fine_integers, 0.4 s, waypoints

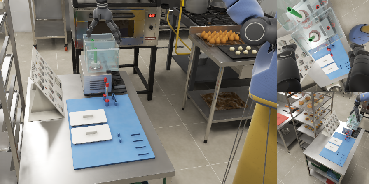R 202 -1035 370, -6 0 -100, -20 98 1, 152, tips 0 -96 174, 15 97 175, -15 97 175. Base. Camera 1535 -42 1000, -75 -42 -51, -51 86 6
20176,-103451,36988,3130,-30617,-90,15230,0,-9588,17423,1517,9657,17472,-1517,9678,17486,0,0,0

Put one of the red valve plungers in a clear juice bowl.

22728,-101061,38134,-1513,-30282,-342,14154,0,-8593,17645,1517,7648,17812,-1517,7615,17837,-1,2,0
